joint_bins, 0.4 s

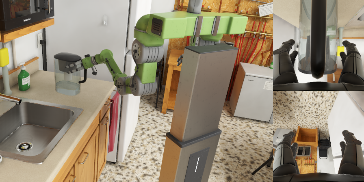R joints 39 -26 71 92 136 129 41, 437 -468 1119, 46 -32 -83, 57 82 0, 126, tips 18 -74 147, 18 74 147, -18 74 147, -18 -74 147. L joints -7 1 53 55 118 70 116, 725 269 1084, 74 50 -45, -56 83 0, 126, tips 19 74 146, 18 -73 146, -18 -71 146, -18 75 145. Torso joints 788. Camera -849 930 1709, 73 -55 -41, -56 -82 10

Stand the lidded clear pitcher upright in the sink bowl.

128 128 128 128 128 128 128 255 128 128 128 128 128 128 128 128 128 128 128 128 128 128 127 128 127 125 131 214 128 124 128 128 138 128 128 133 128 128 117 128 128
